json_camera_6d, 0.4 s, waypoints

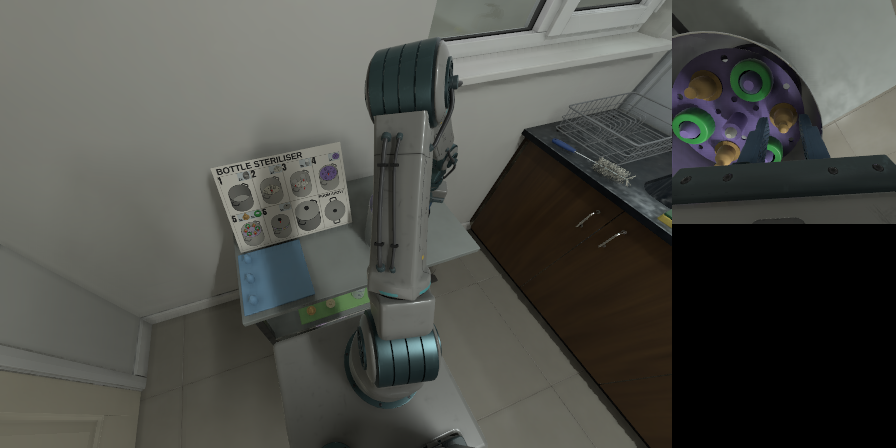R 259 -41 821, 0 61 79, 98 15 -12, 34. Base. Head -18 52. Camera 781, 0 -61 -79
{"arm": {"position": [0.259, -0.041, 0.821], "rotation": [0.194, -0.780, 0.595, 0.981, 0.153, -0.119], "gripper": 0.034}, "base": [0.000, 0.000, 0.000], "head": [-0.316, 0.915]}

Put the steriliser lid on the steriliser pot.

{"arm": {"position": [0.262, -0.096, 0.796], "rotation": [0.194, -0.775, 0.602, 0.981, 0.152, -0.120], "gripper": 0.041}, "base": [0.000, 0.000, 0.000], "head": [-0.329, 0.912]}
